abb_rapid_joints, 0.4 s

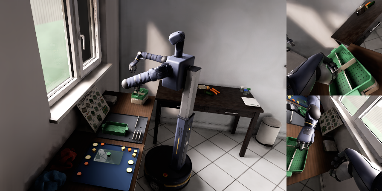R joints 72 23 -58 44 94 -77 -64, 681 -166 289, 0 0 -100, 22 98 0, 14, tips 15 32 125, 21 61 125, 4 61 126, -12 62 122, -28 63 109. L joints 61 22 -92 79 86 -28 -30, 522 -54 124, 6 -16 -98, -23 96 -17, 0, tips 16 -42 122, 23 -56 125, 6 -56 124, -10 -43 57, -21 -39 53. Torso joints 853. Base. Camera -734 1555 1119, 53 -72 -45, -79 -61 5
T_ROB_R: MoveAbsJ [72.1,22.7,-57.7,44.1,93.5,-77.4,-64.1], vmax, fine, tool0;
T_ROB_R: g_MoveTo 13.6;
T_ROB_R: Set_thumb [15.2,32.4,124.5];
T_ROB_R: Set_index [21.0,60.9,124.8];
T_ROB_R: Set_middle [4.0,61.2,125.5];
T_ROB_R: Set_ring [-12.5,61.5,121.8];
T_ROB_R: Set_little [-27.6,63.2,109.5];
T_ROB_L: MoveAbsJ [60.6,21.9,-92.0,78.8,86.0,-28.2,-29.9], vmax, fine, tool0;
T_ROB_L: g_MoveTo 0.0;
T_ROB_L: Set_thumb [15.6,-41.7,122.2];
T_ROB_L: Set_index [22.7,-56.0,124.6];
T_ROB_L: Set_middle [6.0,-55.6,124.2];
T_ROB_L: Set_ring [-10.1,-42.8,56.6];
T_ROB_L: Set_little [-20.8,-39.2,53.2];
Set_torso [853.1];
Set_base [0.0,0.0,0.0];

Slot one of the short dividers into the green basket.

T_ROB_R: MoveAbsJ [72.1,22.7,-57.7,44.2,93.5,-77.4,-64.1], vmax, fine, tool0;
T_ROB_R: g_MoveTo 13.3;
T_ROB_R: Set_thumb [15.1,32.8,124.0];
T_ROB_R: Set_index [21.0,61.0,124.8];
T_ROB_R: Set_middle [4.0,61.4,125.5];
T_ROB_R: Set_ring [-12.5,61.5,121.9];
T_ROB_R: Set_little [-27.5,63.2,109.5];
T_ROB_L: MoveAbsJ [59.8,21.8,-91.5,77.8,87.8,-28.5,-32.0], vmax, fine, tool0;
T_ROB_L: Set_thumb [16.6,-53.5,117.3];
T_ROB_L: Set_index [21.7,-49.3,122.2];
T_ROB_L: Set_middle [5.3,-49.6,120.9];
T_ROB_L: Set_ring [-10.5,-42.4,55.9];
T_ROB_L: Set_little [-20.1,-39.2,53.6];
